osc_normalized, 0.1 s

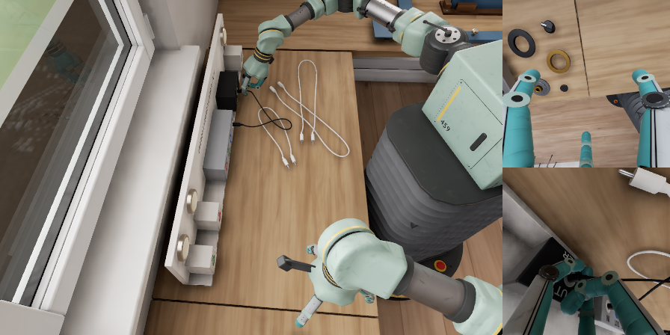R 513 -527 756, 42 6 -91, -11 99 1, 8, tips 0 -12 146, -18 -10 95, -3 4 145. L 562 242 990, 0 0 -100, 0 -100 0, 142, tips 0 82 147, 71 -41 147, -71 -41 147. Base. Camera 716 337 1690, -11 -50 -86, -96 29 -4

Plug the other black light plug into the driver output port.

[0.000, 0.000, 0.000, 0.000, 0.000, 0.000, 0.93, 0.000, 0.000, 0.000, 0.000, 0.000, 0.000, -0.017, -0.004, 0.007, 0.000, 0.000, 0.000, 0.000, 0.000, 0.000, -1.00, 0.000, 0.000, 0.000, 0.000, 0.000, 0.000, 0.000, 0.000, 0.000, 0.000, 0.000, 0.000]
